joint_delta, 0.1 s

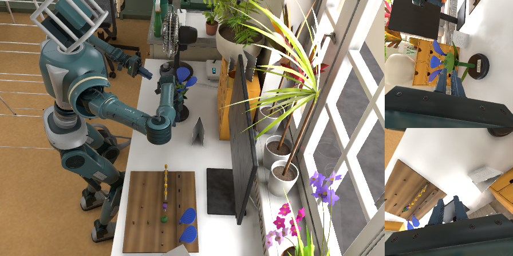R joints 100 64 -103 128 -98 91 -57, 374 -274 970, 11 -17 -98, 85 53 0, 24. L joints 26 69 -60 128 -145 3 -70, 401 109 946, 54 -80 -24, -14 20 -97, 11. Torso joints 403. Base. Camera -127 -1315 2111, 35 61 -71, 89 -44 6

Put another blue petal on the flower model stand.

R486600485535458478376500 L499500501500500501500500 B500500500
